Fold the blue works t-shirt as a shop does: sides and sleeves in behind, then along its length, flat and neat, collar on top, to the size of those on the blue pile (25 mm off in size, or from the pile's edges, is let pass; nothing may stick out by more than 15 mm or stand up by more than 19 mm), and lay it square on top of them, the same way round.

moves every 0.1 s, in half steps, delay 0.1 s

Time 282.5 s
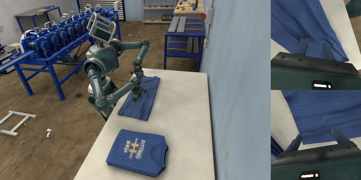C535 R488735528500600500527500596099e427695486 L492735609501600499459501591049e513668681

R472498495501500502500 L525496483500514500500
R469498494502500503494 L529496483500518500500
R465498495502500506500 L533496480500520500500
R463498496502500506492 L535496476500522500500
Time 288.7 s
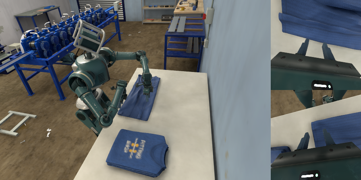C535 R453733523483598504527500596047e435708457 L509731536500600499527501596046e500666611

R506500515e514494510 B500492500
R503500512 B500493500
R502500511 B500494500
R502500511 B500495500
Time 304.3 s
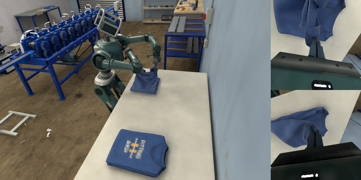C535 R492719651537593507526482595004e491676574 L534715636491600501527501596003e524659709

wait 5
R503506508 L502506511
R506512515502500499500 L507512522
R507518522504500499500 L510518529
R507520524 L511520531
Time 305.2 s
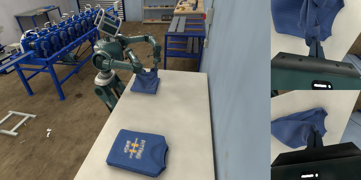C535 R493721653537592508526482595004e491677576 L535717639491600501527501596003e523660711

R508522526503500498500 L512522535
R509522528503500498500 L511524538
R509524528504500499500 L513528540
R509528530506500498500 L514530541
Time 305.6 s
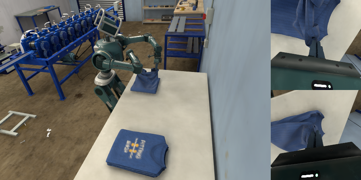C535 R495726659538592510526479594004e491679580 L538722647491600501527501596003e522662717

R511528531506500498500 L514530541
R510530532504500499500 L514532541
R509530530504500499500 L514534541
R510530529505500497500 L513534540
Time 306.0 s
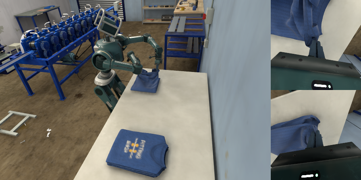C535 R497732666539591513526476594004e491683584 L541729656491600501527501596003e520665724

R509530530506500498500 L513534537
R509530528504500499500 L512534535
R508528526504500499500 L512534535
R507526524504500499500 L511534534
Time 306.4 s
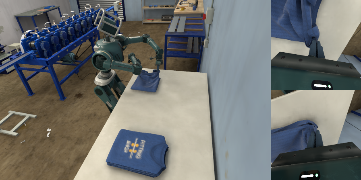C535 R499739672539591516526473593004e490687588 L543737664491600501527501596003e517668730

R506524523503500498500 L510532529
R505524521503500498500 L507528524
R507520517504500499500 L507524522
R505516514 L507520517
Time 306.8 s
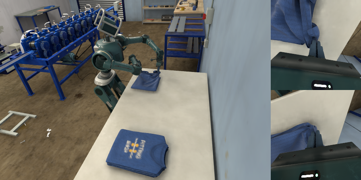C535 R500745677540590518526470592004e488690592 L545743670491600501527501596003e515671733

R503510508 L502512511
R499502503502500499500 L501504504502502499500
R500500500 L500500500
L499500498500500500500
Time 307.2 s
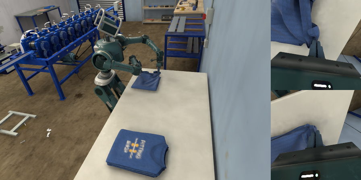C535 R500746678540589519525469592004e488691593 L546746672492600502528501596003e515672734

hold
L500500500
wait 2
R500500500500500500512 L500500500500500500513
hold
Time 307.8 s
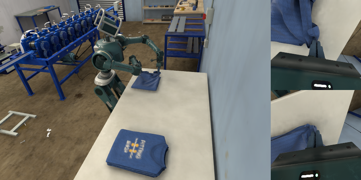C535 R501746678540589519525469592004e488691593 L546746672491600502528501596003e515672734

hold
hold
R500500500500500500515 L500500500500500500514
hold
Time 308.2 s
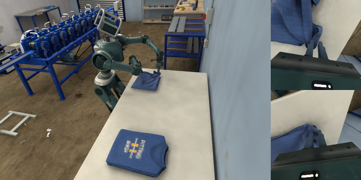C535 R501746678540589519525469592020e488691593 L546746672491600502528501596020e515672734

hold
hold
R500500500500500500504 L500500500500500500505
hold
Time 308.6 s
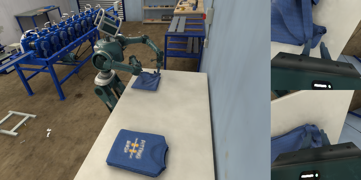C535 R501746678540589519525469592034e488691593 L546746672491600502528501596034e515672734

hold
hold
R500492500 L501492502
R500480500 L502480503
R500468500 L502470503
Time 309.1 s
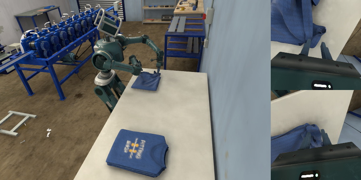C535 R501745678540589519526469592035e488691593 L546745673491600502528501596035e515672734

R497464499 L501466504
R496464498500500500503 L501464504500500500503
R498462497 L501464502500500500503e499476506
R497464492 L499464496e503476498
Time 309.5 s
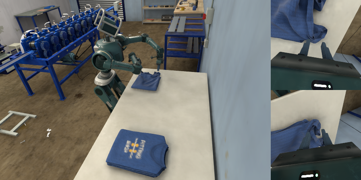C535 R500737678541589519525469592038e489688593 L546737673492600501528501596038e514669736

R497466488498500501500e507478493 L498466489e502486496
R493466483495500503500 L493468478
R490468475493498505500 L491468465
R488470465493498505505 L488468450500500500504
